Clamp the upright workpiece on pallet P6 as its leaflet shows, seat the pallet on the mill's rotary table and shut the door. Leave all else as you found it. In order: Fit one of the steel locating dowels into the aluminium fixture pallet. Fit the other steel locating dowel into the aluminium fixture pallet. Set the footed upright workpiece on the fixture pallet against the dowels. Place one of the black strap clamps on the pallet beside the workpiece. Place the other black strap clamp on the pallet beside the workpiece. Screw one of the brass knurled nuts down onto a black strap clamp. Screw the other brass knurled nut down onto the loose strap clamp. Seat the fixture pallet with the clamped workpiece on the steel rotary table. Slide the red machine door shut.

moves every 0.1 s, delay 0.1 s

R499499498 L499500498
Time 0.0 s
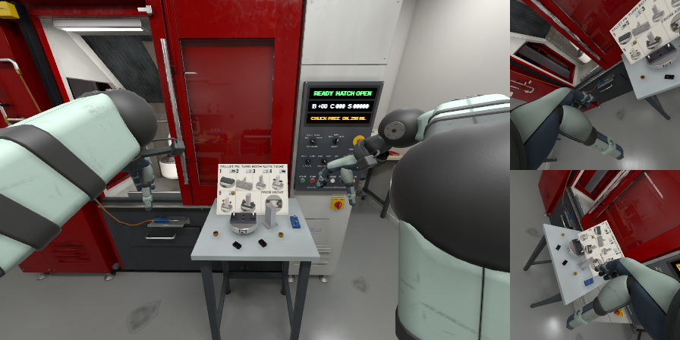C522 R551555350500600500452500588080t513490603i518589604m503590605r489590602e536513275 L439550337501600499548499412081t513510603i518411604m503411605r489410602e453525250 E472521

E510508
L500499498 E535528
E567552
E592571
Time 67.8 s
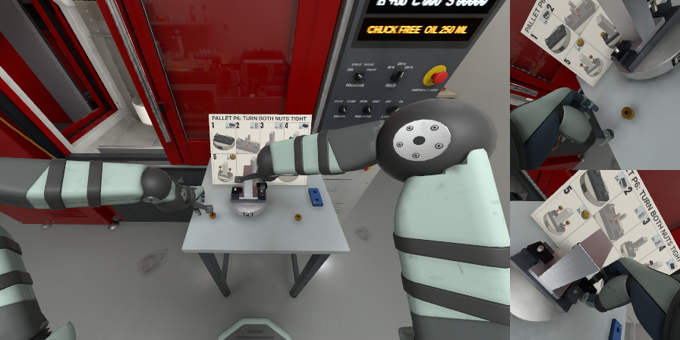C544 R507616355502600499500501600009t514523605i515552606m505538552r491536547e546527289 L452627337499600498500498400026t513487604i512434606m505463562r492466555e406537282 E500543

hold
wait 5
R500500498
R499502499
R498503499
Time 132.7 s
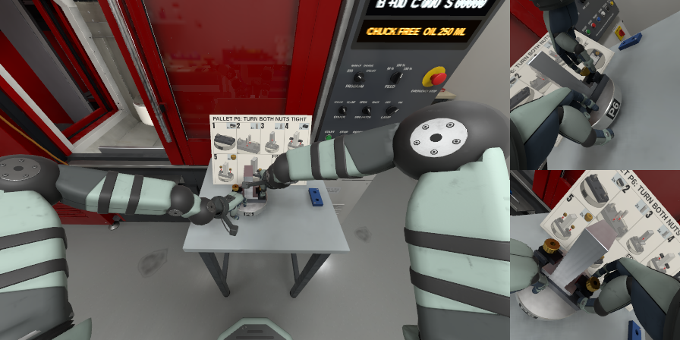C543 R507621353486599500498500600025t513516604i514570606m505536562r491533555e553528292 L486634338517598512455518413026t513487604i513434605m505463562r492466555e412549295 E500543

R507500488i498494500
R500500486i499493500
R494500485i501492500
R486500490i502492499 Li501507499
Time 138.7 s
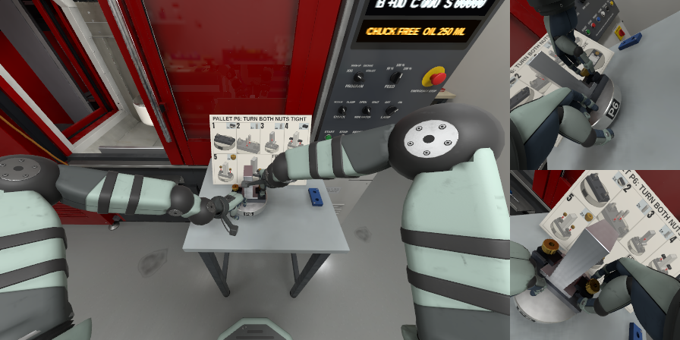C543 R506622355486599499498500600022t513515604i514565606m505536562r491533555e552529293 L486634338517598512455518412026t513487604i513434605m505463562r492466555e412549295 E500543

R501500503i499499500
hold
Ri500499499
hold
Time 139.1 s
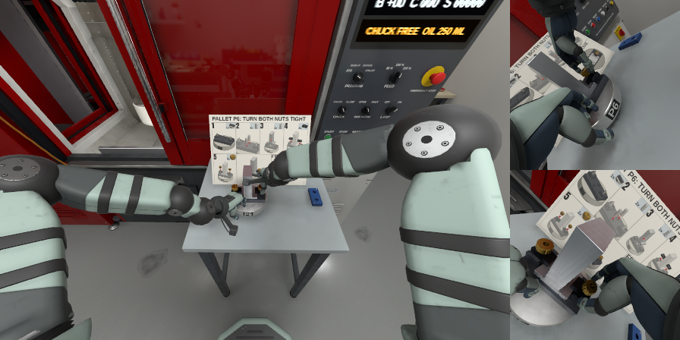C543 R506621356486599500498500600022t513515604i512564605m505536562r491533555e552530293 L486634338517598512455518412026t513487604i513434605m505463562r492466555e412549295 E500543

Ri500499500
R500500500500499500500t500501500i500498500
R500500501500493498500t500502500
R499500501501486496500t500508499i501493499m500500499r500500499
R499500501501481494500t499500500i500499500m500500501r501500500
R499500500501479494500t500506499i501494499m500501500r500500499
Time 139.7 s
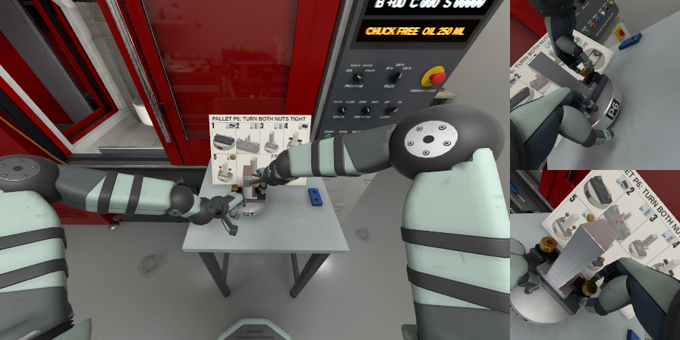C543 R506621356489599499488500599018t513518604i513561605m505536562r491533555e553529293 L486634338517598512455518412026t513487604i513434605m505463562r492466555e412549295 E500543

R499500501502478494500t500498501i500502501m500500501r500500501
R499500501502480494500
R499500500501484495500
R499500500500488497500
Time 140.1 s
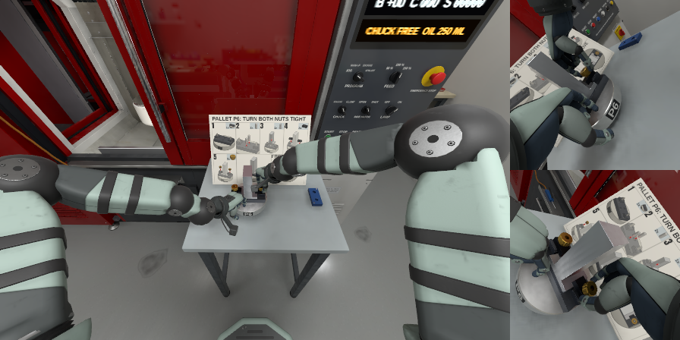C543 R506621356498600499460500591017t513519605i513560605m505536562r491533555e555529293 L486634338517598512455518412026t513487604i513434605m505463562r492466555e411549295 E500543

R500500501500493498500
hold
R500500500
hold
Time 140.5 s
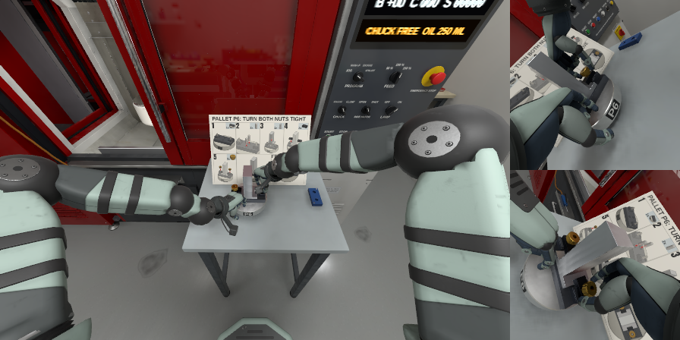C543 R505621356502600500449501586018t513518605i513561606m505536563r491533556e555530293 L486634338517598512455518412026t513487604i513434605m505463562r492466555e411549295 E500543

Rt500504500i500497500
R501501501t500507500i500493500
Li500509500
Rt500506500i500493500
Rt500508498i500492498r500500499
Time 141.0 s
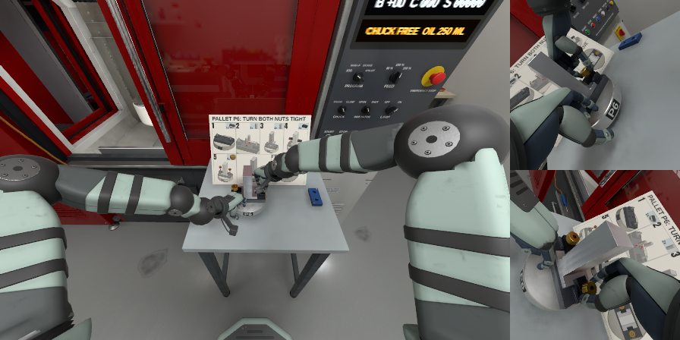C543 R505621356502600500449501586012t513522605i513557606m505536563r491533556e555530293 L486634338517598512455518412026t513487604i513434605m505463562r492466555e412549295 E500543

Rt502521492i503478491m500500498r500500498
Rt504533484i506467483m500500497r500500497 Li501509500
Rt505536481i508465480
Rm500500497r500500498
Ri507465481m500500497r500500498
R502500501500505500500r500500498
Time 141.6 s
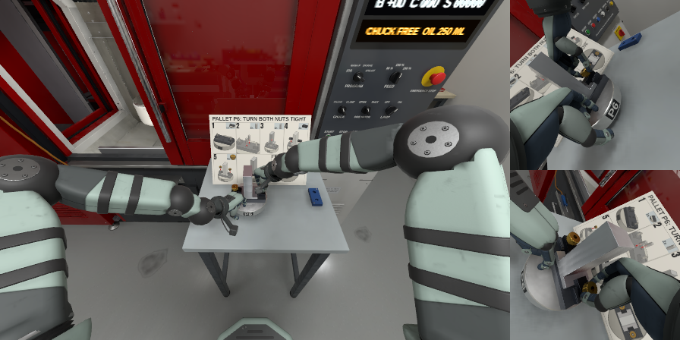C543 R505621356502600500449501586008t514525604i513555605m506536559r491533553e555530294 L486634338517598512455518413026t513487604i512434606m505463562r492466555e412549295 E500543

R502500501500509500500t503535482m500500497r500500498
R501500501501511500500 Li501509499
R501500501501512500500i507465480m500500497r500501498
R502500501500513500500
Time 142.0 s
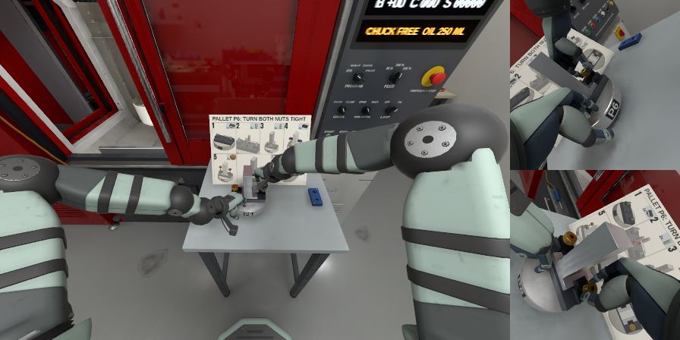C543 R505621356501600500458501591008t512525604i513555605m506537556r491534550e553529293 L486634338517598512455518412026t513487604i512434606m505463562r492466555e412549295 E500543

R502500501500513500500 Li501510499
R503500502500512500500t507535482m500501498r500501498
R503500502501512500500
R503500501501512500500
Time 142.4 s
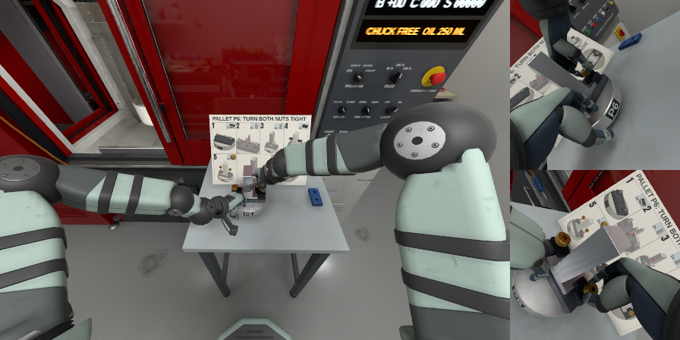C543 R505621356501600500474500596008t509525604i513554605m506537554r491535549e549529292 L486634338517598512455518412026t513487604i513434605m505463562r492466555e412549295 E500543

R503500501500512500500
R503500501500508499500
R504500501500504499500
Rt511535482i506466481r500501499
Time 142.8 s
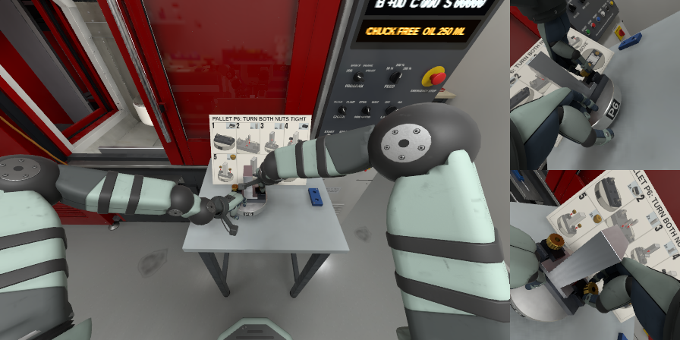C543 R505621356501600500487500599008t508525604i514554605m506537553r491535547e545529292 L486634338517598512455518412026t513487604i513434605m505463562r492466555e412549295 E500543

hold
R501500500500500500500
R501500500 Li500510500
hold
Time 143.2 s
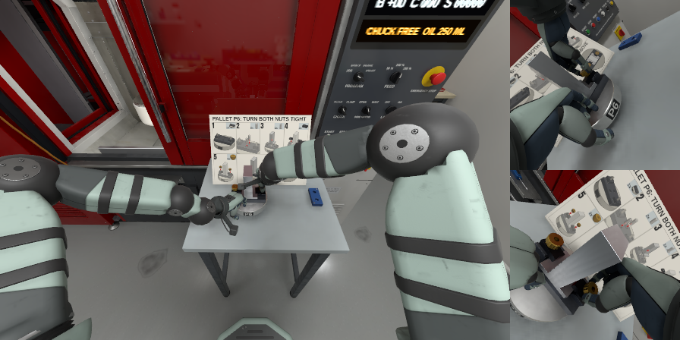C543 R505621356501600500488500599008t510525604i514554605m506537553r491536546e545529292 L486634338517598512455518412026t513487604i513434605m505463562r492466555e412549295 E500543

hold
R501500500500500500500
hold
Rt510535482i506466481
hold
Rt510534483i505467482
Rt505518494i502483494
Rt499500500i501500500
Rt499500500i500501500 Li501510499
